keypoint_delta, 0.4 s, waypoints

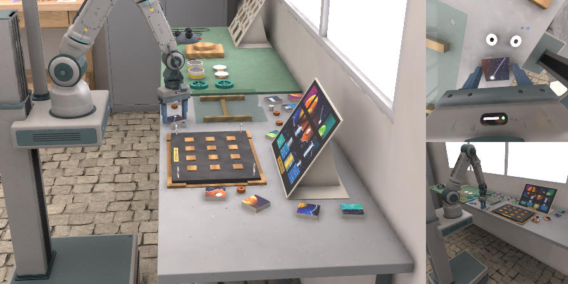R -141 806 1988, 0 100 0, -85 0 -52, 70. Base. Camera 822, 0 41 91, 100 0 0

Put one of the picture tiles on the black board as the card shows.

R500500500480500489520500512
